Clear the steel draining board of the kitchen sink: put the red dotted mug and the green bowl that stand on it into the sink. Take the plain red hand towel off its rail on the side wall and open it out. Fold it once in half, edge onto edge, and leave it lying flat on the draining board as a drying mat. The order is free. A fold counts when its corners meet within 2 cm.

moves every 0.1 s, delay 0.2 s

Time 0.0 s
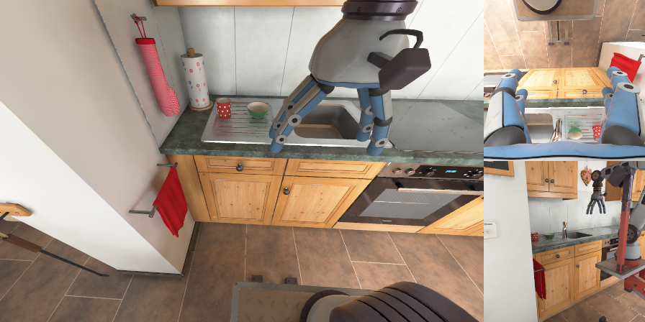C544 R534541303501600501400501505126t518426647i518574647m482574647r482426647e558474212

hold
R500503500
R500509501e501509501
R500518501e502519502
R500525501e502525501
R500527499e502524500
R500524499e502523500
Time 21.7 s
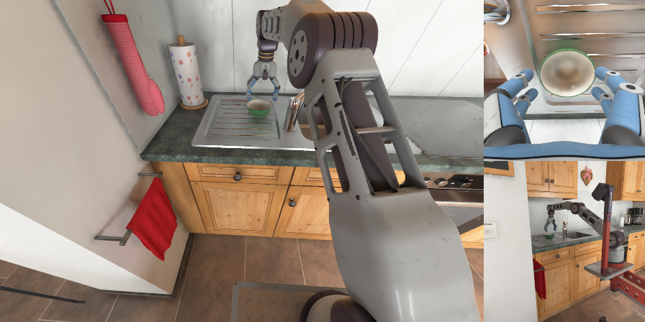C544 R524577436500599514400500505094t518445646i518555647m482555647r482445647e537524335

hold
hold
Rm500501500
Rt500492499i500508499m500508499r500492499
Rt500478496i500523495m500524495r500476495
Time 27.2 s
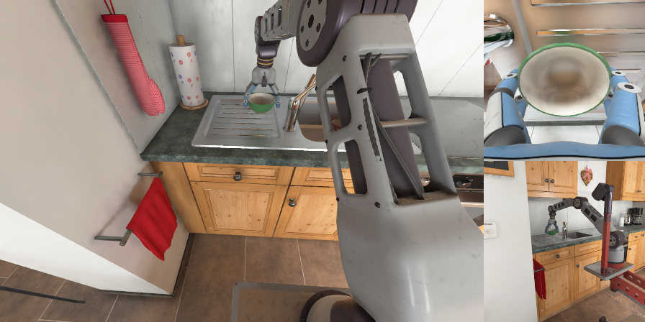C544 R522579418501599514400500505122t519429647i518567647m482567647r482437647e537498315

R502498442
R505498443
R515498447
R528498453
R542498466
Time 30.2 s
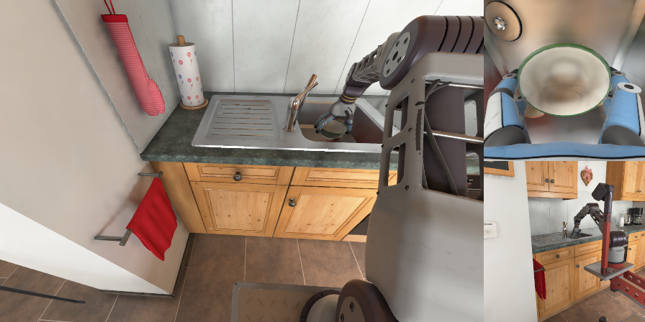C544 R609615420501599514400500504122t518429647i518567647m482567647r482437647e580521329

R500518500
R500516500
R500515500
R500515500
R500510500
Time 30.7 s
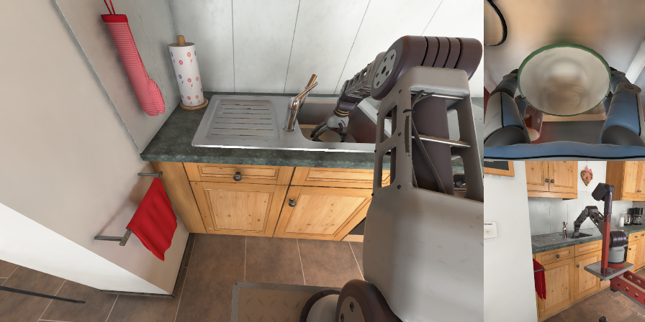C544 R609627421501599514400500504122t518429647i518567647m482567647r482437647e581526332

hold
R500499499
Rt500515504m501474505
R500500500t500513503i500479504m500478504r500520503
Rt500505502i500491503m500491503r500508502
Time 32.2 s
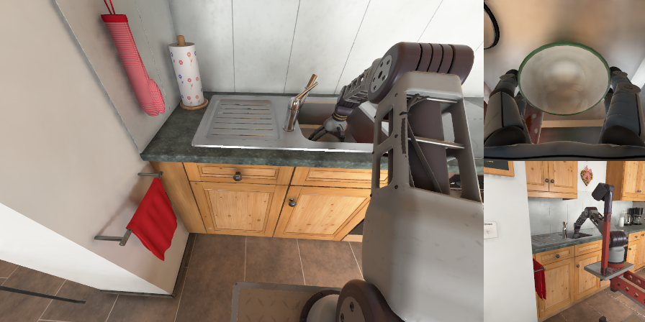C544 R609630421501599514400500504126t518420644i518577645m482577646r482424646e581527333

hold
hold
hold
hold
R500488499
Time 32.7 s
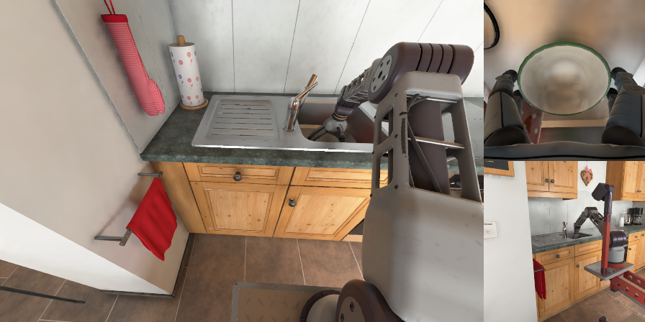C544 R609631421501599514400500504126t518421644i518579644m482579644r482421644e581527333

R500474498
R500461497
R499458496
R499454496
R500454496
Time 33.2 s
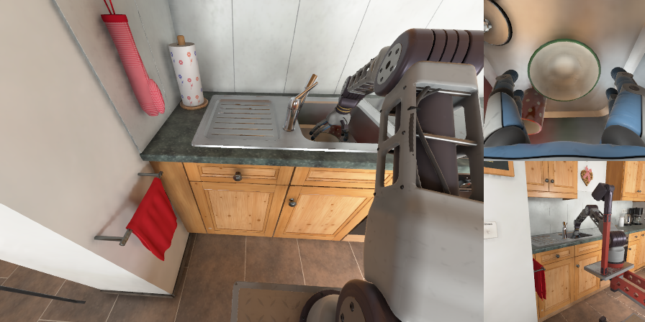C544 R609617420501599514400500504126t518421644i518579644m482579644r482421644e580520329

R500453495
R499454493500501500500
R496456486500502501500
R494459477501504501500
R490465465502506501500
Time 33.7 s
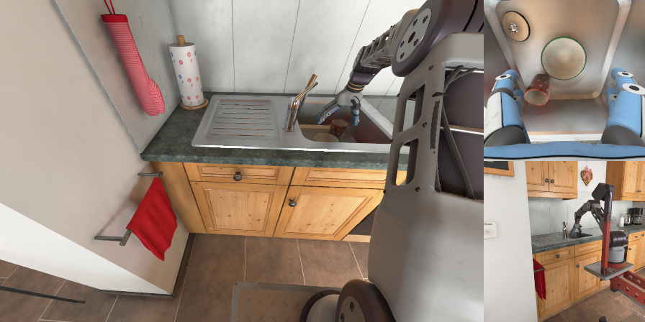C544 R608593416501599514400500506126t518421644i518579644m482579644r482421644e577508321

R486472456502508501500
R484477452502510502500
R483479451502510502500
R480481452501511502500
R475483453500513503500
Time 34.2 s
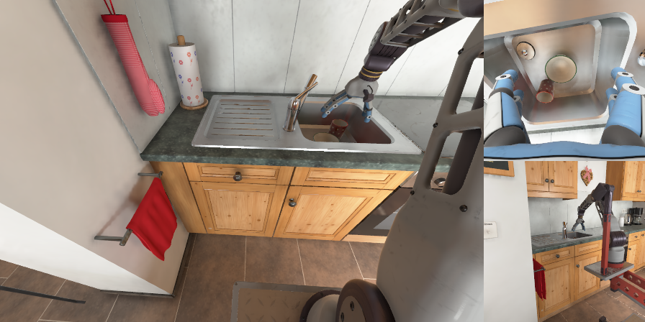C544 R601579394501598519402497520126t518421644i518579644m482579644r482421644e570487299

R469488457498515505500
R464492460497517506500
R458498466495519507500
R454501469495520508500
R452505473494520509500
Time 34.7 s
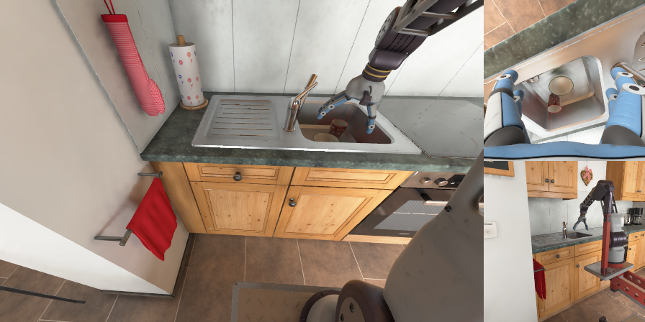C544 R585573372498599517412490547126t518421644i518579644m482579644r482421644e561476279

R452505474494521509500
R452507476493521509500
R451507476493521509500
R451507476494521509500
R452506475494521509500
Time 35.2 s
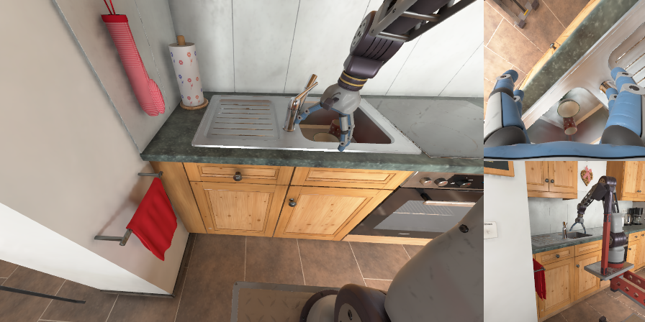C544 R560577359487599509438485577126t518421644i518579644m482579644r482421644e554472270

R455506477494520509500
R460506480495518508500
R468504484496513506500
R478503488497509505500
R489502494498505503500
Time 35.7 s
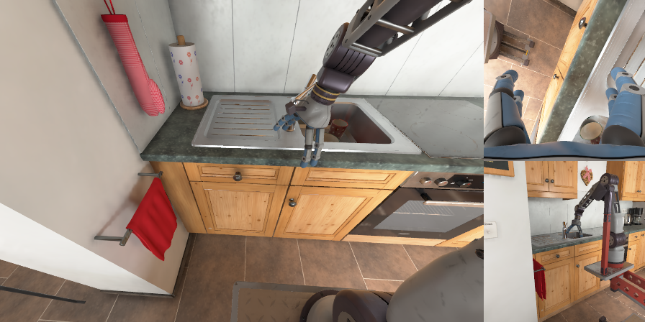C544 R538580347477597506468486594126t518421644i518579644m482579644r482421644e550471263

R496500498
hold
hold
R491508497497505502500t500503502i500499501m500498502r500504502
R481516495494510505500t500507503i500496503m500494503r500508503
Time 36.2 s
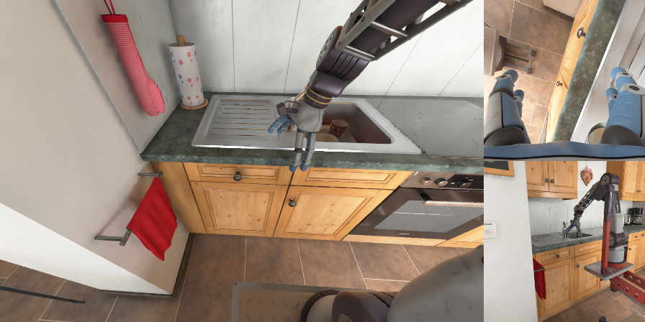C544 R534580346475597506473487595126t518421644i518579644m482579644r482421644e550471262

R470524492490515507500t500510502i500492503m500491503r500511502
R464528490488518509500t500511501i500489502m500489501r500512501
R460533488487520510500t500507500i500488501m500489500r500510500
R460533488487521511500t500503500i500490500m500489500r500510500
R459534488486521511500t500502500i500490500m500489500r500510500
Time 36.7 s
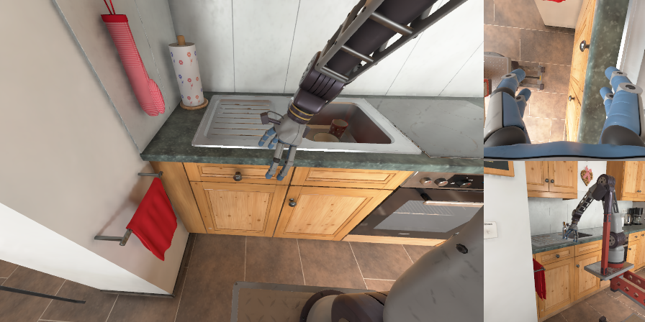C544 R519592341463593498500502600118t518434647i518568647m482567647r482435647e547473272

R459534488486522511500t500505500i500490500m500489500r500511500
R458534487486522511500t500508500i500489500m500489500r500511500
R458533487487521511500t500509500i500489500m500489500r500511500
R458534488487521511500t500509500i500489500m500489500r500505500
R459534488487522511500t500509500i500495500m500495500r500505500
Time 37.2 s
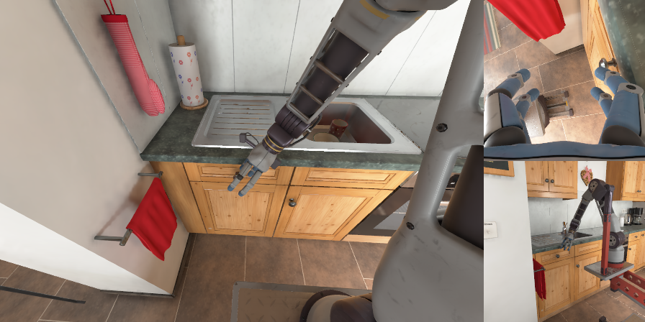C544 R497609335445583493534530589093t518442647i518552647m482550647r482451647e541479288

R460536487486521512500t500509500i500495500m500496500r500504500
R461537488486520513500t500509500i500497500
R462540489486518515500t500499500i500494500m500494500r500505500
R465542490486516516500t500504500i500486499m500486499r500513499
R469546491485514518500t500499500i500499500m500501500r500500499
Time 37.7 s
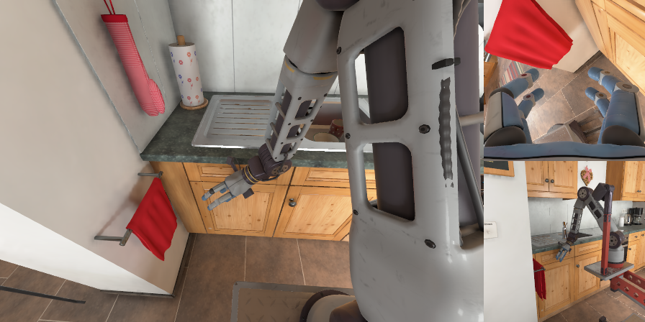C544 R475628328427568497552559562073t518454647i518544647m482543647r482457647e528494308

R471547492485512520500t500504499i500503500m500504500r500497500
R475549493486510522500
R477549494487507522500t500502500
R480550495488505523500
R482550495488504524500
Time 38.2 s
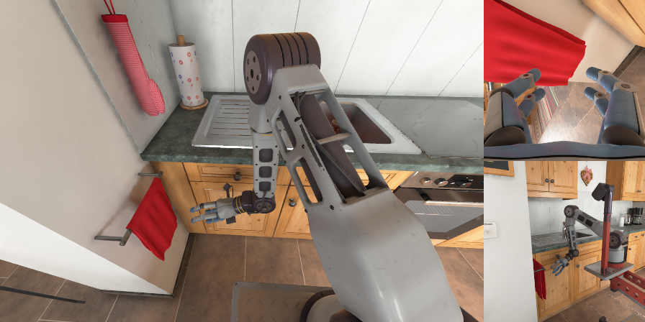C544 R460651324408538498536587533070t518457646i518542647m482542647r482458647e515533335

R484552495488504525500
R484552495488504525500
R485550495489504524500
R486545495489504522500
R488536495491503517500
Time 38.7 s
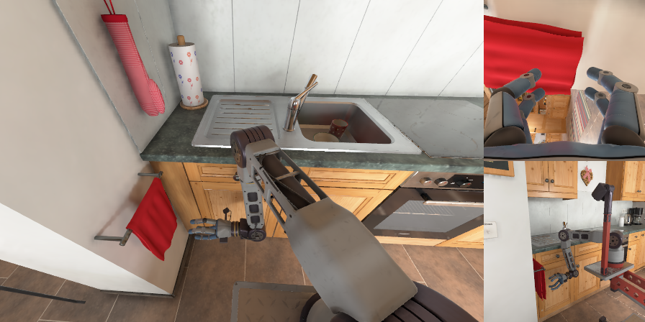C544 R451675322400496500497599511070t518457647i518543647m482543647r482457647e506586340

R491526497494502512500
R495514499497502507500
hold
R499501500
hold
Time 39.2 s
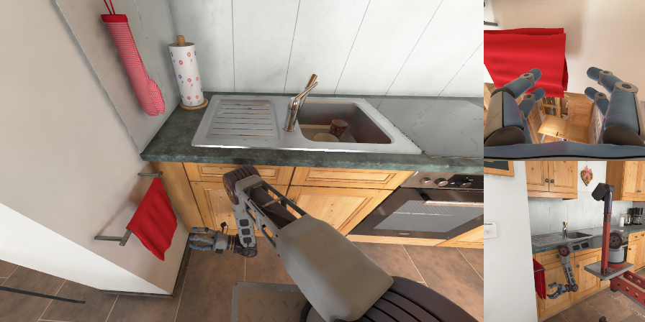C544 R448687321403477505477597501070t518457647i518543647m482543647r482457647e501609332

R499499500
R493494499500500501500
R485489498
R478485497500500502500
R477484497500500502500
R476484496500500502500
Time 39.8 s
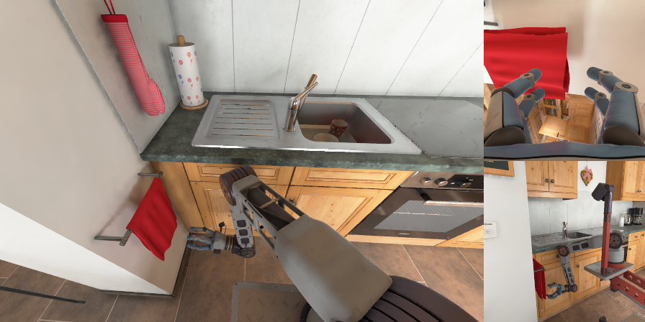C544 R444684320403476505476597501070t518457647i518543647m482543647r482457647e495605330

R477483497500500502500
R478485497
R481487497500500501500
R488492498500500501500
hold
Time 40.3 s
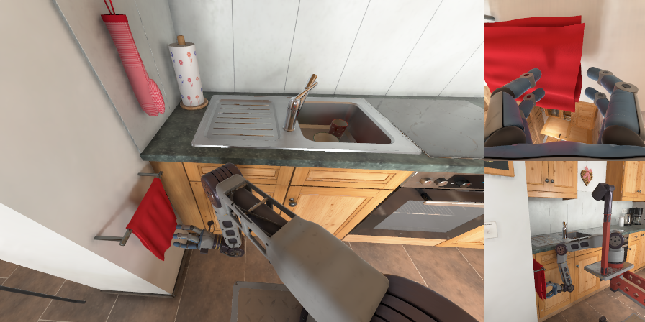C544 R432675318404473505473596501070t518457647i518543647m482543647r482457647e484599324

hold
R500500500
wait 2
Rt500504500i500496500m500496500r500504500
Rt500505500i500495500m500495500r500505500
R499500499t500505500i500495500m500495500r500505500
R498501499t500505500i500495500m500495500r500505500
R498501500t500505500i500495500m500495500r500505500
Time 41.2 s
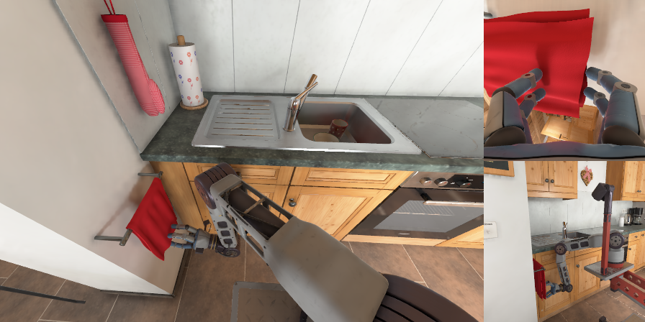C544 R430674318404473505473596501063t518461647i518540647m482540647r482461647e483598323

Rt500505500i500495500m500495500r500505500
R499499500t500505500i500495500m500495500r500505500
R498499500t500506500i500495500m500495500r500505500
R498500500t500506500i500495500m500495500r500505500
R498501500t500506500i500495500m500495500r500505500
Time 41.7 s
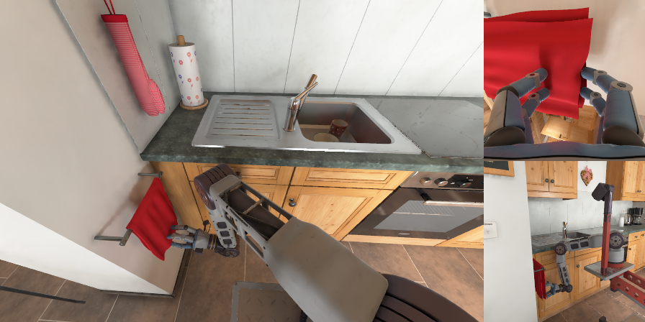C544 R429674318404473505473596501049t518468647i518533647m482533647r482467647e482598323

Rt500506500i500495500m500495500r500505500
R498500500t500506500i500495500m500495500r500505500
Rt500506500i500495500m500495500r500505500
R498500500t500506500i500495500m500495500r500505500
Rt500506500i500495500m500495500r500505500
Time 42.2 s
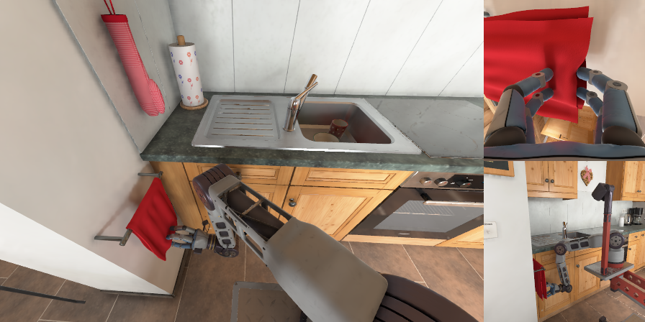C544 R428674318404473505473596501032t518477647i518526647m482526647r482474647e482598322

R498500500t500506500i500495500m500495500r500505500
Rt500506500i500495500m500495500r500505500
Rt500506500i500495500m500495500r500505500
Rt500506500i500495500m500495500r500505500
Rt500506500i500495500m500495500r500505500
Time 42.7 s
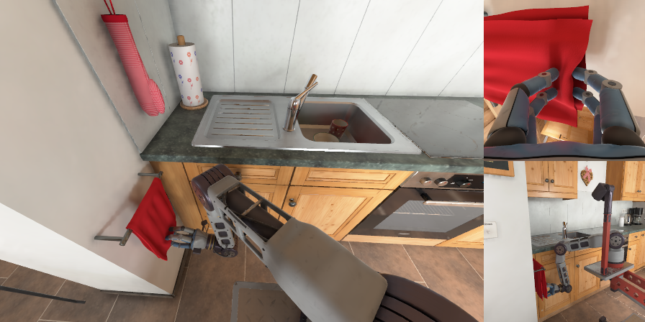C544 R427674318404473505473596501016t518487647i518519647m482519647r482482647e481598322

Rt500506500i500495500m500495500r500505500
Rt500506500i500494500m500495500r500505500
Rt500507499i500494500m500495500r500505500
Rt500507499i500493499m500495500r500505500
Rt500504499i500495499m500495500r500506500
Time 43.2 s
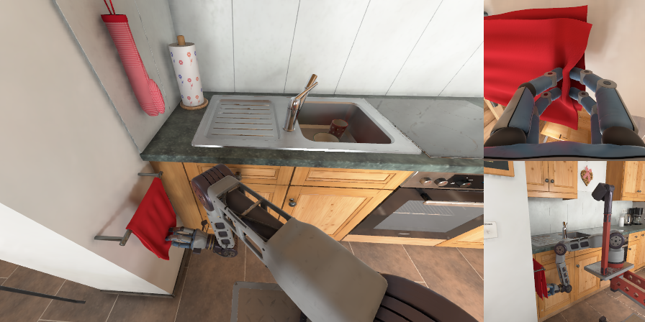C544 R427674318404473505473596501004t518493648i518514648m482512647r482488647e481598322

Rt500503498i500496498m500494499r500506499
Rm500493499r500507499
Rm500492499r500508499
Rt500505498i500494498m500494498r500506498
Rt500512494i500484493m500485492r500515492
Rt500518491i500475488m500476486r500524486
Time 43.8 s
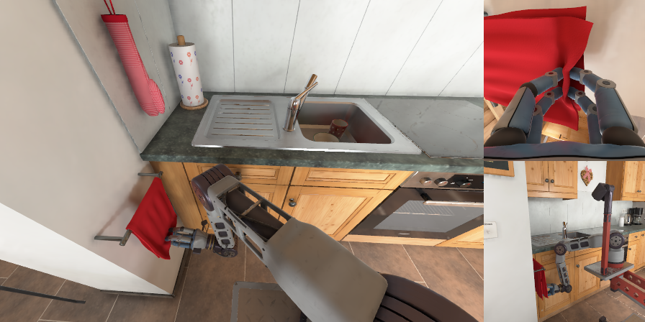C544 R427674318404473505473596501004t518494648i518514648m482509649r482491649e481598322

Rt500521489i500471486m500472484r500528484
R503497500500500499500i500472486
R512489500499500495500
R521479500499500490500
R529471500499500486500
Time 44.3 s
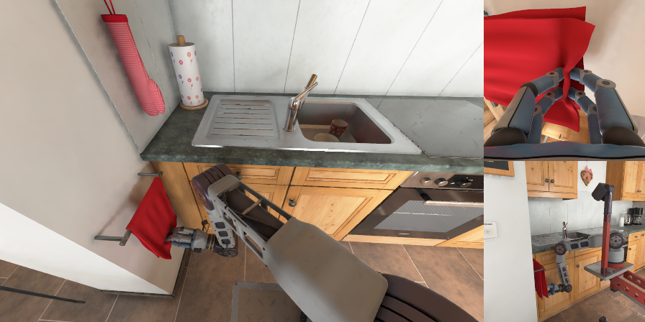C544 R429673318403475505475597501002t518496647i518513647m482509648r482492648e482595324

R534467500499500484500
R536465500499500483500
R535464501499499482500
R534462502500499482500
R532459502500498481500
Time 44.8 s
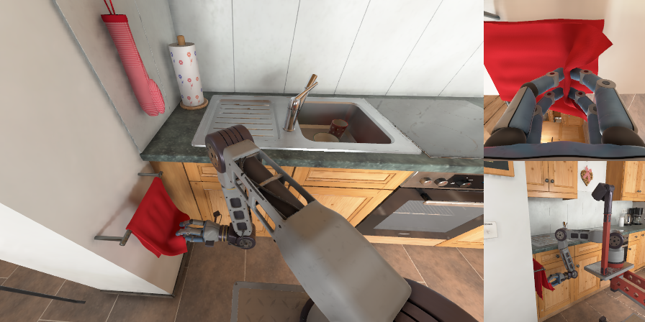C544 R446657318400503506503600499002t518496647i518514647m482509648r482492647e496564335

R528455503501497480500
R524452504502497480500
R519452505503497481500
R515452505503496481500
R513452506503496481500
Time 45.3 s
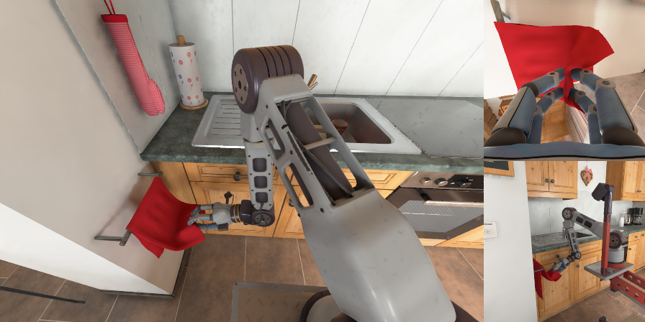C544 R460635319407537503537593503002t518497647i518514648m482509648r482492647e514519326

R513452506504496481500
R512451506504496481500t500518490
R513447506504495480500
R515444506505494480500
R516445506506494481500
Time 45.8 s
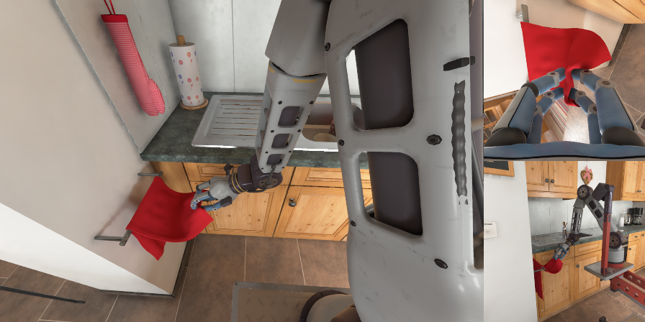C544 R467611322425566500565575512001t519497647i518514648m482509648r482493647e528482290

R516448505506493482500
R518448504506490483500
R520447503507488484500
R523447502508486486500
R525448501508484487500
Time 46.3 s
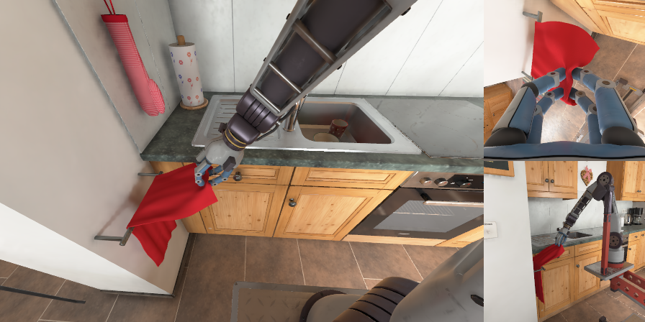C544 R477584325448585501581549531001t519497646i518515648m482509648r482493647e542470259

R527449501508483488500
R527449500508481490500
R527450499508480491500
R527450499508480491500
R527450499508480491500
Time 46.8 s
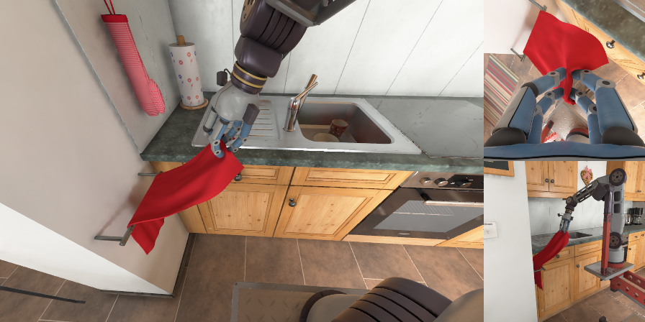C544 R491557325465594502574527561001t519498646i518515648m482509648r482493647e550469242

R527449499508480491500
R527449500508480491500
R526451500508480491500
R523455500508479490500
R518461499508477490500
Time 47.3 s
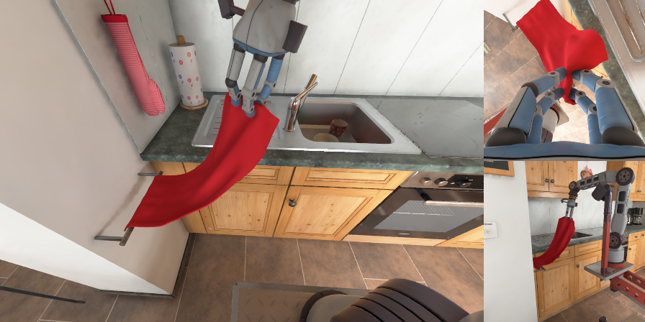C544 R506531325479598506551505586001t519498646i518515648m482509648r482493647e553469233

R508473500506476490500
R499485500505475491500
R490497501504475491500
R485504500503475491500
R482509501503477492500
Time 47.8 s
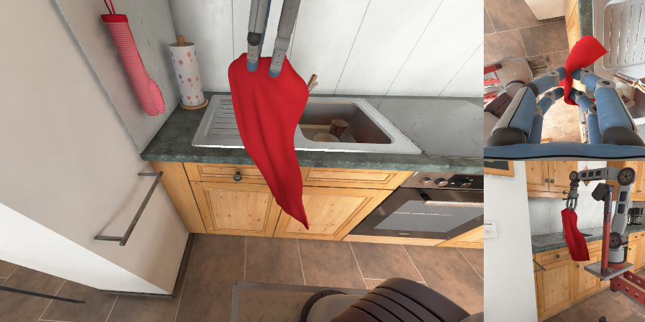C544 R510519325492599511510490599001t519498646i518515648m482509648r482493647e554469233

R484509500502479493500
R487508501502484494500
R491506501501489496500
R495503500501494499500
R498501500500498500500
